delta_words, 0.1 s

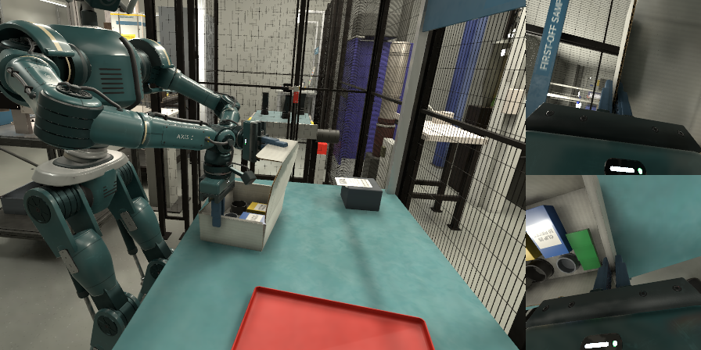R -93 377 704, 0 100 0, -26 0 -97, 9. L 61 208 809, 79 0 -62, 0 100 1, 6. Base. Camera 442, 2 34 94, 100 -5 0

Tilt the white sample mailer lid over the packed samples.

R right 0 tipaway 0 close 2 L left 5 up 6 away 1 tipaway 2 tipleft 9 open 25 B500500500
